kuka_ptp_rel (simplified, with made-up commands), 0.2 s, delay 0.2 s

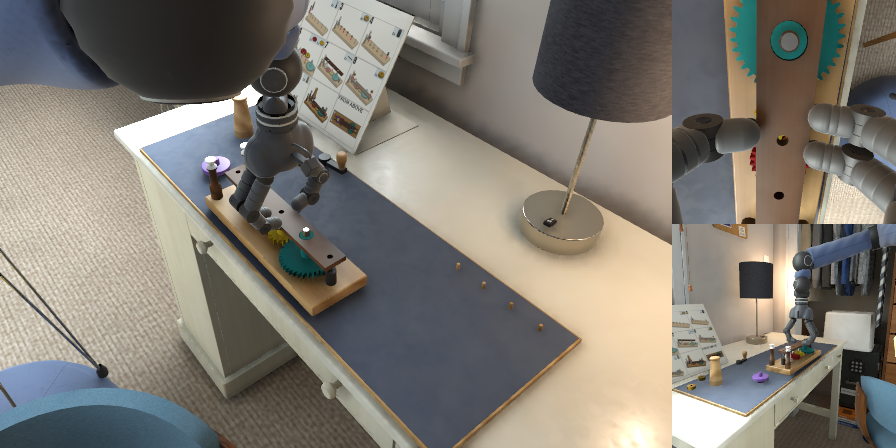R joints 102 49 -118 119 -69 -1 -33, 642 -271 93, -1 3 -100, -98 -19 0, 32, tips 0 -28 159, 15 26 160, -15 26 160. Torso joints 704. Base. Camera 402 -949 701, 33 67 -66, 89 -45 -1

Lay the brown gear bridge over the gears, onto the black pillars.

PTP_REL {A1 -0.69, A2 -0.49, A3 -0.19, A4 -0.53, A5 0.08, A6 -0.40, A7 -0.05}
GRIP(16.9)
